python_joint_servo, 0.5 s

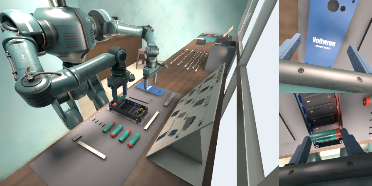R joints 68 23 -77 107 -108 99 81, 390 -42 83, 0 0 -100, 0 -100 0, 64. L joints 76 51 -91 109 -103 81 57, 424 216 43, 0 0 -100, -4 -100 0, 100. Torso joints 431. Base. Camera 754 -465 462, -43 72 -54, 85 52 2
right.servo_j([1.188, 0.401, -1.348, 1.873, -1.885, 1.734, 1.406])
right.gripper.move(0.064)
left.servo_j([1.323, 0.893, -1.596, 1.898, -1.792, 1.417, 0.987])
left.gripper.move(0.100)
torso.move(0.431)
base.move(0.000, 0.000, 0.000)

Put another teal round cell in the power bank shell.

right.servo_j([1.160, 0.403, -1.374, 1.864, -1.921, 1.703, 1.398])
right.gripper.move(0.059)
